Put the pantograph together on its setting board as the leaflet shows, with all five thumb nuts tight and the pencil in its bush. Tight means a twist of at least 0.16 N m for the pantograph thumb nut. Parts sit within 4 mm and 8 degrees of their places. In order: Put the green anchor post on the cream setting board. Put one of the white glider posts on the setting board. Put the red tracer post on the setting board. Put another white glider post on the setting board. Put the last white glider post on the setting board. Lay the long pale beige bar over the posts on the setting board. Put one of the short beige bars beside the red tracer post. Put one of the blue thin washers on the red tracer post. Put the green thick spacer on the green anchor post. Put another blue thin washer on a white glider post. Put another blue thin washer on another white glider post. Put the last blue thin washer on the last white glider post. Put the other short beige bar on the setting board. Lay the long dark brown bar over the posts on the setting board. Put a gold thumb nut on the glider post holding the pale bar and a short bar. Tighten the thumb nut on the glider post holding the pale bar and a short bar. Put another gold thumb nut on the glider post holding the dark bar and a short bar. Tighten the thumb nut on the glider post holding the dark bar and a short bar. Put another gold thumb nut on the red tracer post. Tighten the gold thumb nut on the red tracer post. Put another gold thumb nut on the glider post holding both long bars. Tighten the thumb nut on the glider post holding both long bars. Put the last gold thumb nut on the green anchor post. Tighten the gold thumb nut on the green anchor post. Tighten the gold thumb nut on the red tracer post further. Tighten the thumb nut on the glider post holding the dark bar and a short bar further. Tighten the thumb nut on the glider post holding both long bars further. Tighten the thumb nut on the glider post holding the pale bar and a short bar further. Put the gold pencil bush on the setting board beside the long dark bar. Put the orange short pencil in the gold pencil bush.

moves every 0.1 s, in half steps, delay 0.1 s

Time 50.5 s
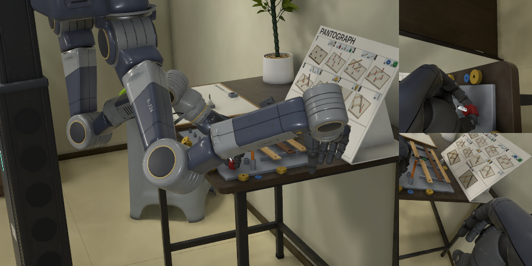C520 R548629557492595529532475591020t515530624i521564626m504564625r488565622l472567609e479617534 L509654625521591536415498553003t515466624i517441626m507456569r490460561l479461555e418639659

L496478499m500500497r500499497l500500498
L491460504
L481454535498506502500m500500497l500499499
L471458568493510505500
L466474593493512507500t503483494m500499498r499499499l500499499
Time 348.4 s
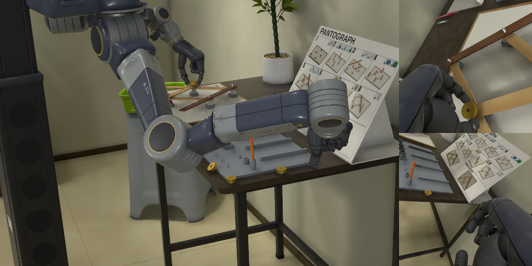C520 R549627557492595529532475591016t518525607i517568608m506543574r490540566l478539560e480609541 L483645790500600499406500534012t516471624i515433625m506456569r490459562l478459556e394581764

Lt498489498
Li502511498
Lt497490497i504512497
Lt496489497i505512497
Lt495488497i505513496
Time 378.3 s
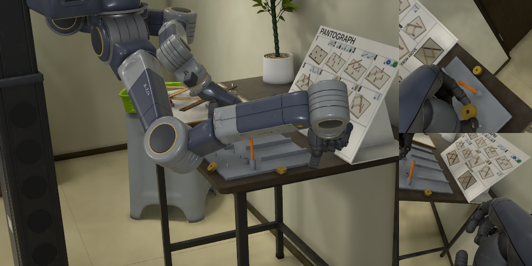C520 R549627557492595529532475591016t518525607i517568608m506543574r490540566l478539560e480609541 L508636626500600499401500489010t515471625i515437626m507455563r490458556l478458551e478582704

L490498606e467490602
L488500606500498500500e457494598
L488500606e447498596
L488498606502498500500e440496593
L488500606e432488589
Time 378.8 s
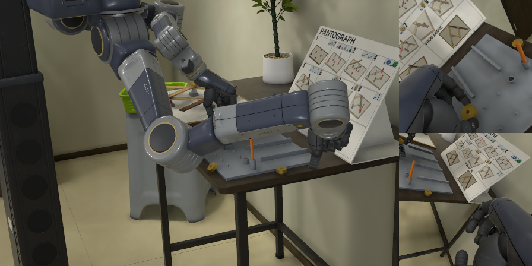C520 R549627557492595529532475591016t518525607i517568608m506543574r490540566l478539560e480609541 L505636652500600499401500487010t515471625i515437626m507455563r490458556l478458551e467580731

L490500606e423484585
L490498608500498500500e411484583
L488498608e405486572
L490498606502498500500e405480564
L490498606e405480549
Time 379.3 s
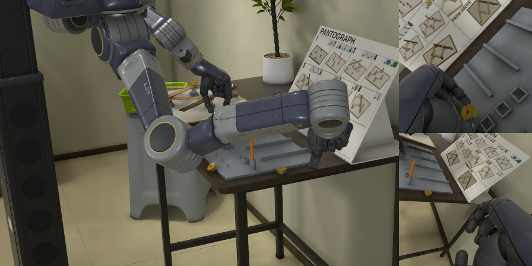C520 R549627557492595529532475591016t518525607i517568608m506543574r490540566l478539560e480609541 L503636684500600500401500486010t515471625i515437626m507455563r490458556l478458551e445576754

L491498604e403482541
L490500606500498500500e404476533
L490500608
L490498606500498500500
L490498606e425478508
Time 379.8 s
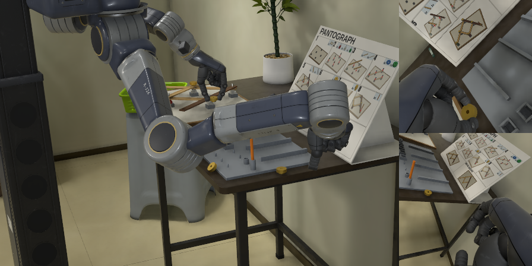C520 R549627557492595529532475591016t518525607i517568608m506543574r490540566l478539560e480609541 L501636710500600501401500485010t514471625i515437626m507455563r490458556l478458551e418570765

L490500606502498500500e434476506
Re500498502 L491500604e445478500
L492502596500498500500e458484498
L492502586500498498500e466486498
L494504566e478496498
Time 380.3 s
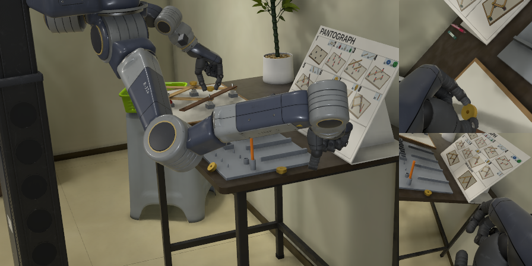C520 R549628557492595529532475591016t518525607i517568608m506543574r490540566l478539560e480609541 L499637741499600501401499483010t514471625i515437626m507455563r490458556l478458551e401565766

L493510548
L495516526
L496516509
L498510502
Lt503484495r500499500
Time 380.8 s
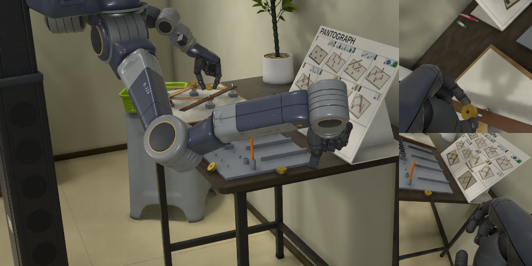C520 R549627557492595529532475591016t518525607i517568608m506543574r490540566l478539560e480609541 L498639752500600501401500483010t514471625i515437626m507455563r490458556l478458551e397566766

hold
hold
hold
hold
L498500498
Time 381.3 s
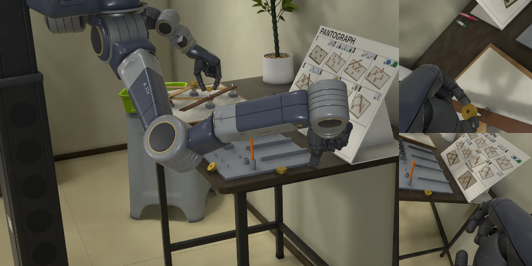C520 R549627557492595529532475591016t518525607i517568608m506543574r490540566l478539560e480609541 L498640752500600502401500483010t516471624i515437626m507455563r490457556l478458551e397566766

hold
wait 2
L498500500
L498504498t500485496
L498508498
L498508500
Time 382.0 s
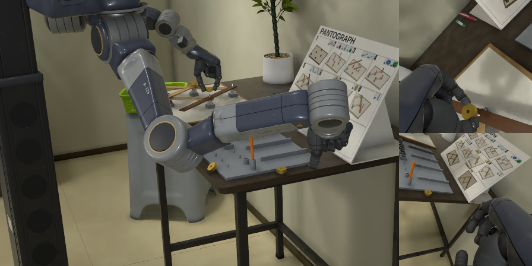C520 R549627557492595529532475591016t518525607i517568608m506543574r490540566l478539560e480609541 L498641752500600502401500483010t516471624i515437626m507455563r490457556l478458551e397567766

L498506500
L498504500
L498506500
L498506500
L498506500
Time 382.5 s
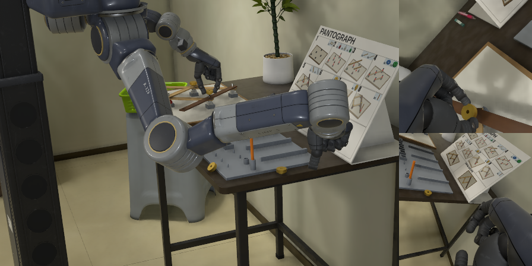C520 R549627557492595529532475591016t518525607i517568608m506543574r490540566l478539560e480609541 L498643752500600502401500483010t515471625i515437626m507455563r490457556l478458551e398568766

L498504500
L498504500
hold
hold
Lt501492498i501508498m500500501
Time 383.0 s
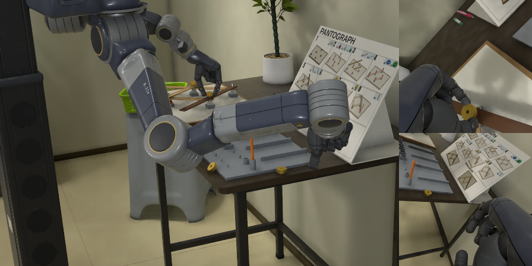C520 R549627557492595529532475591016t518525607i517568608m506543574r490540566l478539560e480609541 L498644752500600502401500483010t515471625i515437626m507455563r490457556l478458551e398569766

Lt500501500i500499500m500500502r500500501l500500501
Lt500505500i500495500m500500503r500501502l500501502
Lr500501503
Lm500500502l501501502
Lm500500502r500500502l501500502
hold
Lt500497500i500503500m500500502r500500502
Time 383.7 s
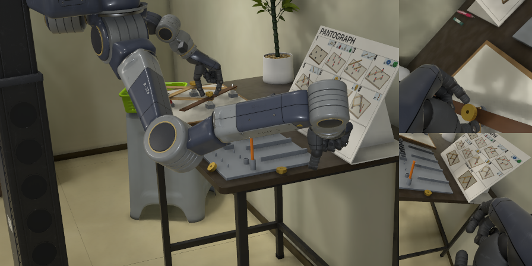C520 R549627557492595529532475591016t518525607i517568608m506543574r490540566l478539560e480609541 L498644752500600502401500483017t514476625i515432626m507455567r490458560l478459554e398569766

Lt501492499i501508499l500500501
Lt501487498i501513498
Lt499488498i502513498m500500501
Lt498489498i502511497
Lt497489498i503511497
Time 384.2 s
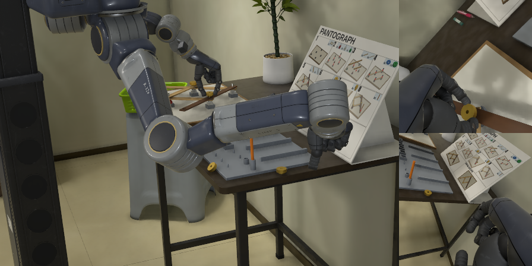C520 R549627557492595529532475591016t518525607i517568608m506543574r490540566l478539560e480609541 L498644752500600502401500483010t514471625i516437626m507455569r490458561l478459556e398569766

Lt497488497i503511496r500500501l501500501
Lt497487498i504511497
Lt497486498i504512497
Lt498486498i504512497m500500501
Lt499485498i502513497
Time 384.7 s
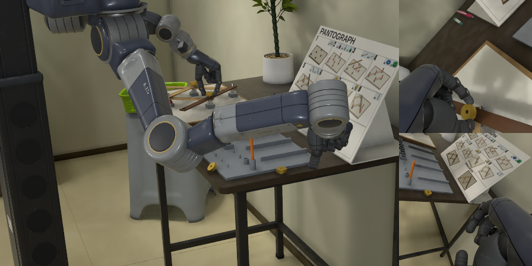C520 R549627557492595529532475591016t518525607i517568608m506543574r490540566l478539560e480609541 L498644752500600502401500483008t508470625i521438626m507455569r490458562l479459556e398569766

Li501513497
Lt497496500i503503500
Lt496499500i503500500
Lt495501500i504498500
Lt498502499i502496499
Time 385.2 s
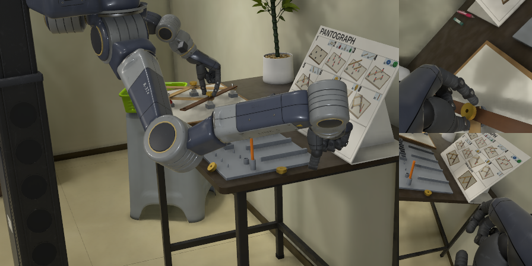C520 R549627557492595529532475591016t518525607i517568608m506543574r490540566l478539560e480609541 L498644752500600502401500483003t500467625i529442626m507455570r490458562l479459556e398569766

Lt504505500i497494500
Lt510508500i490492500
Lt514507500i487493500
Lt511503499i489498499
Lt507497499i494504499
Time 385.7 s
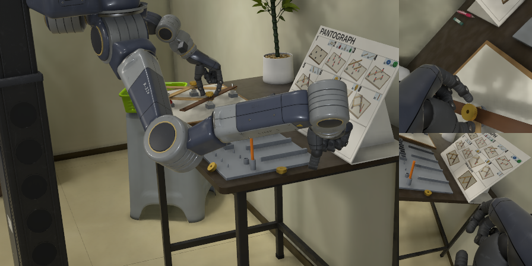C520 R549627557492595529532475591016t518525607i517568608m506543574r490540566l478539560e480609541 L498644752500600502401500483014t508473625i521433626m507455570r490458562l479459556e398569766

Lt503490498i498511498
Lt502487498i501513498
Lt499489498i502512498
Lt498489498
Lt497489498i503511497
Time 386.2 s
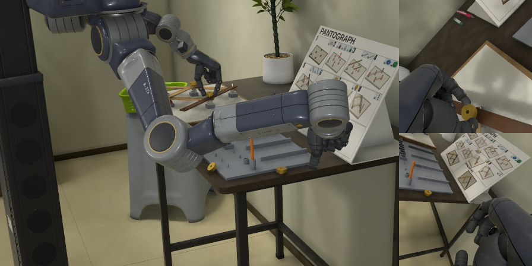C520 R549627557492595529532475591016t518525607i517568608m506543574r490540566l478539560e480609541 L498644752500600502401500483010t514471625i515436626m507455570r490458562l479459556e398569766

Lt497488498i504512497
Lt497487498i505512497
Lt497486498i504513497
Lt498485498i503513497
Lt500485498i502513497
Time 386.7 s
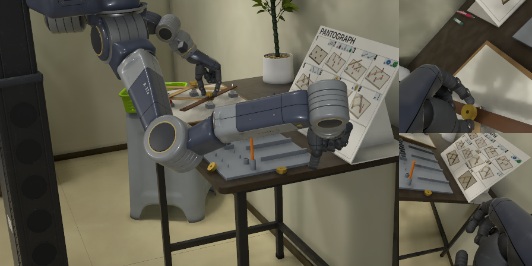C520 R549627557492595529532475591016t518525607i517568608m506543574r490540566l478539560e480609541 L498644752500600502401500483007t506469625i523439626m507455570r490458562l479459556e398569766

hold
Lt497497499i503502499
Lt495501500i504498500
Lt496502500
Lt501504500i499495500
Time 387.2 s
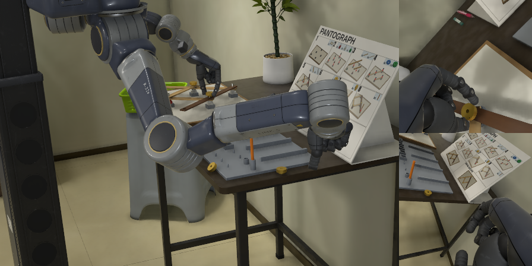C520 R549627557492595529532475591016t518525607i517568608m506543574r490540566l478539560e480609541 L498644752500600502401500483003t500466625i529442626m507455570r490458562l479459556e398569766

Lt509507500i493493500
Lt514508500i488492500
Lt513506500i487495500
Lt508500499i492501499
Lt504492498i497508498
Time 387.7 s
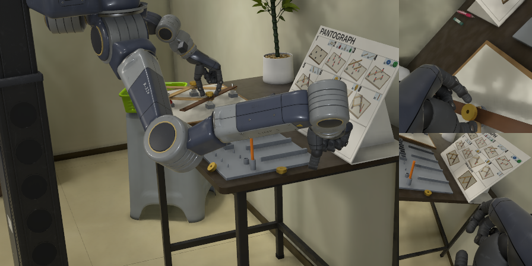C520 R549627557492595529532475591016t518525607i517568608m506543574r490540566l478539560e480609541 L498644752500600502401500483016t512475625i517433626m507455570r490458562l479459556e398569766

Lt502487498i501513498
Lt499488498i501512498
Li502511497
Lt498489498i503511497
Lt497488497i504512496
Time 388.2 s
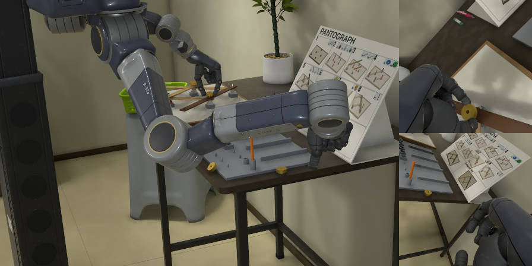C520 R549627557492595529532475591016t518525607i517568608m506543574r490540566l478539560e480609541 L498644752500600502401500483010t513471625i516437626m507455570r490458562l479459556e398569766

Lt497487498i504512497
Lt497486498i504513497
Lt498485498i503513497
Li502513497
Lt501485498
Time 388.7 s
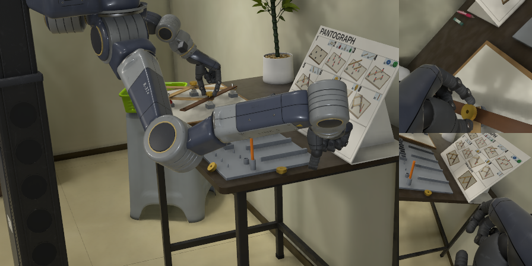C520 R549627557492595529532475591016t518525607i517568608m506543574r490540566l478539560e480609541 L498644752500600502401500483006t504468625i524440626m507455570r490458562l479459556e398569766

Lt497497500i503503500
Lt496499500i504500500
Lt496501500i505498500
Lt499503499i502496499
Lt506506500i496493500
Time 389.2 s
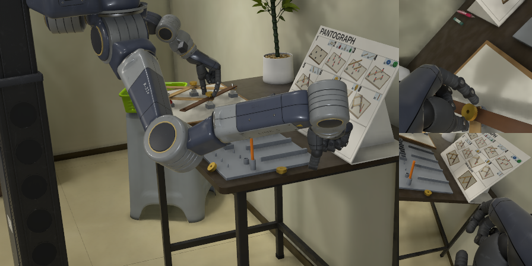C520 R549627557492595529532475591016t518525607i517568608m506543574r490540566l478539560e480609541 L498644752500600502401500483004t498467625i530441626m507455570r490458562l479459556e398569766

Lt512508500i489492500
Lt514507500i486494500
Lt510502499i490499499
Lt506495499i496506499
Lt503489498i500511498
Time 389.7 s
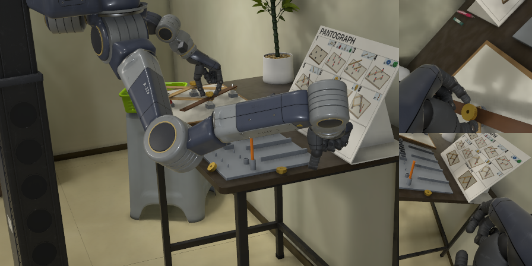C520 R549627557492595529532475591016t518525607i517568608m506543574r490540566l478539560e480609541 L498644752500600502401500483015t513474625i517433626m507455570r490458562l479459556e398569766

Lt502488498i501513498
Lt498489498
Lt498489498i502511497
Lt497488498i503511497
Lt497487497i504512496
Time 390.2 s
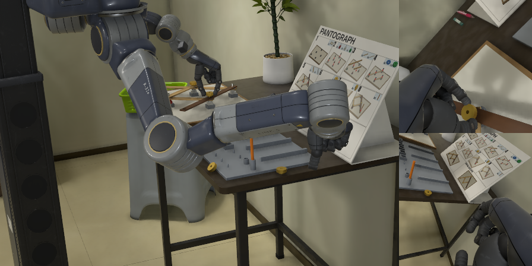C520 R549627557492595529532475591016t518525607i517568608m506543574r490540566l478539560e480609541 L498644752500600502401500483010t513471625i516437626m507455570r490458562l479459556e398569766

Lt497486498i505512497
Lt498486498i505513497
Lt499485498i503513497
Li501513497
Lt502486498
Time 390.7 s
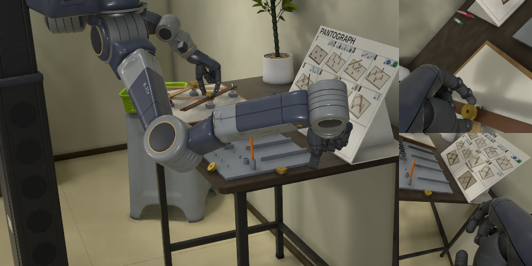C520 R549627557492595529532475591016t518525607i517568608m506543574r490540566l478539560e480609541 L498644752500600502401500483005t505468625i525440626m507455570r490458562l479459556e398569766

Lt497498500i503501500
Lt495501500i504498500
Lt497503500i503496500
Lt502505500i498494500
Lt509507500i491492500
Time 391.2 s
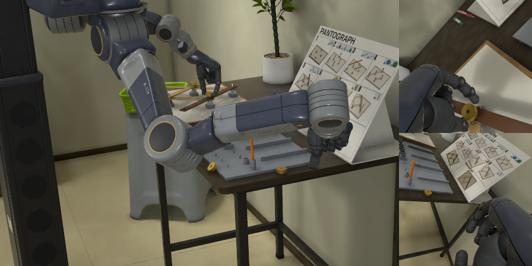C520 R549627557492595529532475591016t518525607i517568608m506543574r490540566l478539560e480609541 L498644752500600502401500483005t498468625i530440626m507455570r490458562l479459556e398569766

Lt514507500i487493500
Lt512504499i488497499
Lt508498499i493503499
Lt504492498i498509498
Lt502488498i501512498
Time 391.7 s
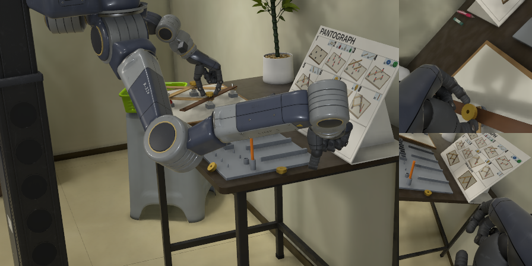C520 R549627557492595529532475591016t518525607i517568608m506543574r490540566l478539560e480609541 L498644752500600502401500483013t514473624i515435625m507455570r490458562l479459556e398569766

Lt499489498i502512498
Lt498489498
Lt497489498i503512497
Lt498488498i504512497
Lt497487497i505512496
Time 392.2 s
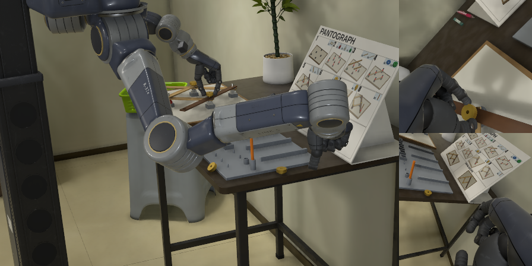C520 R549627557492595529532475591016t518525607i517568608m506543574r490540566l478539560e480609541 L498644752500600502401500483010t512471625i517437626m507455570r490458562l479459556e398569766

Lt497486497i504513496
Lt498485498i503513497
Lt499485499i501513497
hold
Lt497497500i502502500
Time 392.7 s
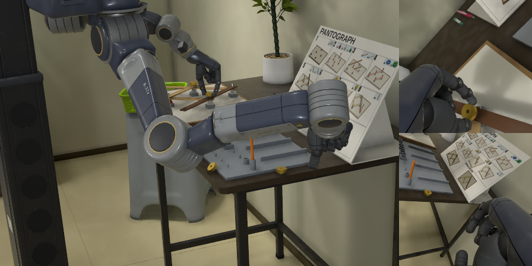C520 R549627557492595529532475591016t518525607i517568608m506543574r490540566l478539560e480609541 L498644752500600502401500483004t503467625i526441626m507455570r490458562l479459556e398569766

Lt496500500i504499500
Lt497501500i505498500
Lt500503499i501496499
Lt507507500i494493500
Lt513508500i488492500
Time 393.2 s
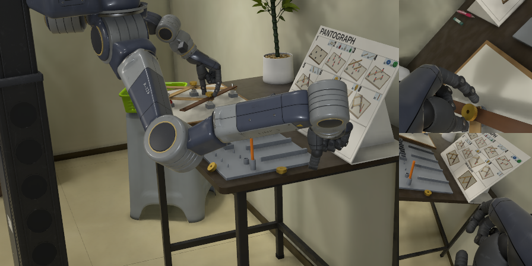C520 R549627557492595529532475591016t518525607i517568608m506543574r490540566l478539560e480609541 L498644752500600502401500483004t498467625i531440626m507455570r490458562l479459556e398569766

Lt514507500i487494500
Lt510501499i491500499
Lt505494499i496507499
Lt502488498i500512498
Lt499488498i502513498
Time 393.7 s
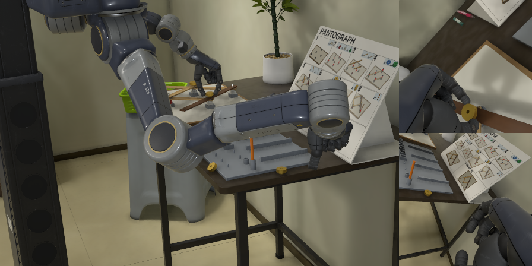C520 R549627557492595529532475591016t518525607i517568608m506543574r490540566l478539560e480609541 L498644752500600502401500483013t514473624i516435625m507455570r490458562l479459556e398569766

hold
Lt498489498i503511497
Lt497488497i503511496
Lt497487497i504512496
Lt497486498i504512497
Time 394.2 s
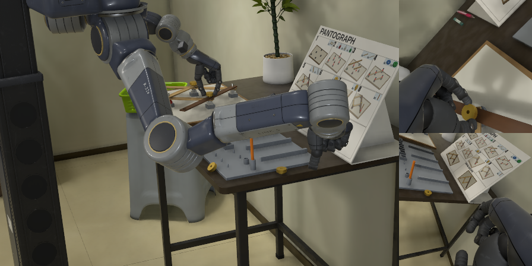C520 R549627557492595529532475591016t518525607i517568608m506543574r490540566l478539560e480609541 L498644752500600502401500483010t511471625i518437626m507455570r490458562l479459556e398569766

Lt498485498i504513497
Lt499485498i502513497
hold
Lt497497500i502503500
Lt497499500i504500500
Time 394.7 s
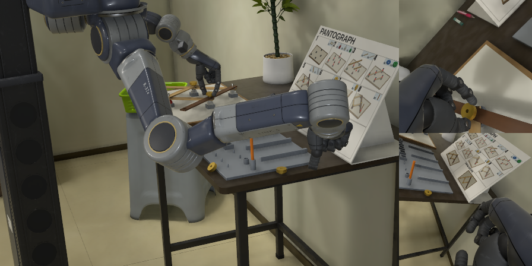C520 R549627557492595529532475591016t518525607i517568608m506543574r490540566l478539560e480609541 L498644752500600502401500483003t503466625i526441626m507455570r490458562l479459556e398569766

Lt496501500i505499500
Lt498502500i502497500
Lt503506500i496494500
Lt510507500i490492500
Lt514507500i487493500
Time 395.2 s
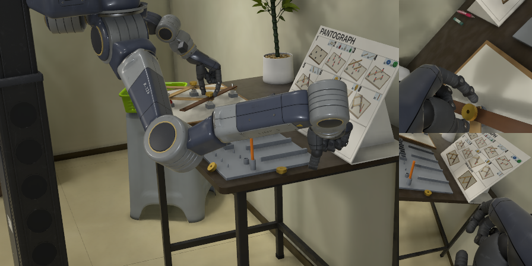C520 R549627557492595529532475591016t518525607i517568608m506543574r490540566l478539560e480609541 L498644752500600502401500483006t499469625i529439626m507455570r490458562l479459556e398569766

Lt512503499i490498499
Lt507497499i494504499
Lt503490498i499510498
Lt502487498i501512498
Lt499489498i502512498
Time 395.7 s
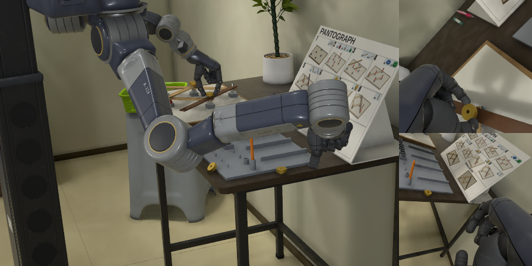C520 R549627557492595529532475591016t518525607i517568608m506543574r490540566l478539560e480609541 L498644752500600502401500483011t514472624i516436625m507455570r490458562l479459556e398569766

Lt498489498
Lt497489498i503512497
Lt497488497i504512496
Lt497487497i504512496
Lt497486498i503512497
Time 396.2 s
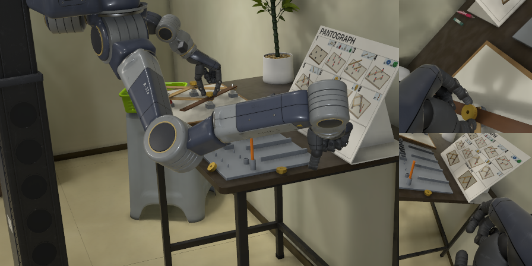C520 R549627557492595529532475591016t518525607i517568608m506543574r490540566l478539560e480609541 L498644752500600502401500483010t511471625i519437626m507455570r490458562l479459556e398569766

Lt498485498i502512497
Lt500485498i502513497
hold
Lt497498500i504502500
Lt495501500i504499500
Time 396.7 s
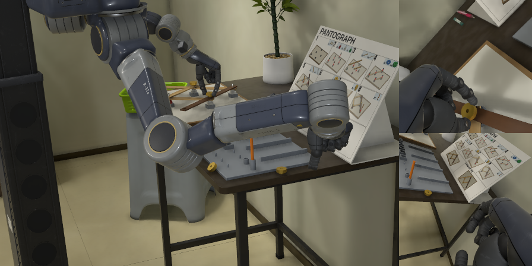C520 R549627557492595529532475591016t518525607i517568608m506543574r490540566l478539560e480609541 L498644752500600502401500483002t502466625i527442626m507455570r490458562l479459556e398569766

Lt496502500i503497500
Lt501504500i499495500
Lt508507500i493492500
Lt513508500i487493500
Lt513506500i488495500
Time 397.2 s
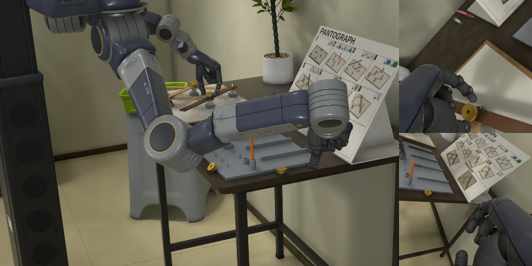C520 R549627557492595529532475591016t518525607i517568608m506543574r490540566l478539560e480609541 L498644752500600502401500483011t504471625i526436626m507455570r490458562l479459556e398569766

Lt509499499i492501499
Lt504492498i497508498
Lt502487498i500513498
Lt499488498i502512498
Lt498489498
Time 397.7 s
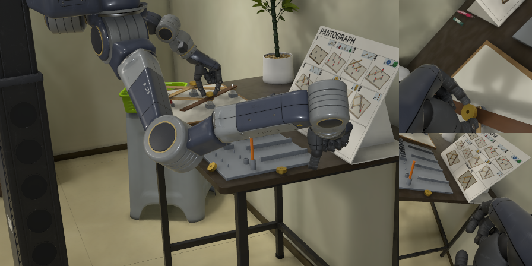C520 R549627557492595529532475591016t518525607i517568608m506543574r490540566l478539560e480609541 L498644752500600502401500483010t514471624i515436626m507455570r490458562l479459556e398569766

Li503511497
Lt497488498i503512497
Lt497487498i504512497
Lt497486498i505513497
Lt498485497
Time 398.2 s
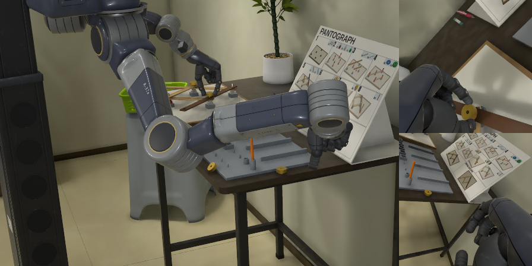C520 R549627557492595529532475591016t518525607i517568608m506543574r490540566l478539560e480609541 L498644752500600502401500483009t510471625i519437626m507455570r490458562l479459556e398569766

Lt499485498i502513497
Li500513496
Lt497497500i503503499
Lt496499499i504500499
Lt495502500i504497500
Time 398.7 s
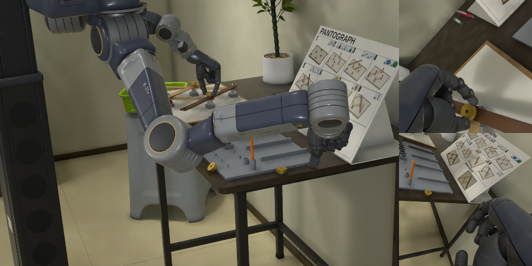C520 R549627557492595529532475591016t518525607i517568608m506543574r490540566l478539560e480609541 L498644752500600502401500483001t502466625i528443625m507455570r490458562l479459556e398569766

Lt498504500i501495500
L498500500t505507500i496493500
Lt512508500i489492500
Lt514507500i487494500
Lt511502500i490499500
